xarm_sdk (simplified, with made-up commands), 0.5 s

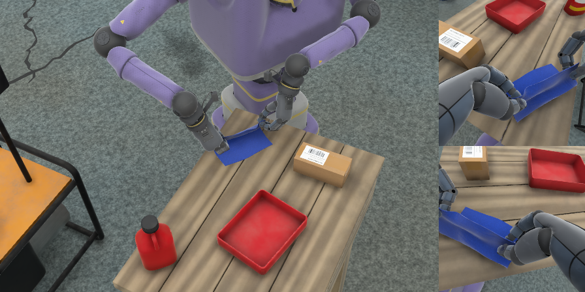R 300 -365 855, -37 41 -83, 90 -5 -43, 0, tips 27 31 106, 26 47 105, 7 47 105. L 314 -214 860, -49 -45 -74, -87 20 45, 0, tips 27 -32 105, 26 -46 105, 7 -46 105. Camera 1289 -881 2112, -58 30 -75, 52 85 -6
right.set_servo_cartesian([299.7, -364.7, 855.1, -152.5, -20.7, 76.3])
right.set_gripper_position(0)
right.move_thumb(26.6, 31.3, 105.8)
right.move_index(26.3, 46.9, 105.0)
right.move_middle(7.2, 46.8, 105.0)
left.set_servo_cartesian([314.1, -214.2, 859.6, 148.8, -29.6, -86.5])
left.set_gripper_position(0)
left.move_thumb(27.3, -31.6, 105.1)
left.move_index(26.3, -45.7, 104.6)
left.move_middle(7.2, -45.7, 104.6)

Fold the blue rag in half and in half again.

right.set_servo_cartesian([320.6, -366.1, 830.2, -149.6, -16.7, 75.9])
right.move_thumb(27.2, 38.0, 103.3)
right.move_index(26.3, 41.4, 102.3)
right.move_middle(7.2, 41.4, 102.3)
left.set_servo_cartesian([340.4, -216.0, 829.1, 147.2, -23.5, -86.4])
left.move_thumb(27.3, -37.4, 103.3)
left.move_index(26.3, -42.3, 102.6)
left.move_middle(7.2, -41.8, 102.4)
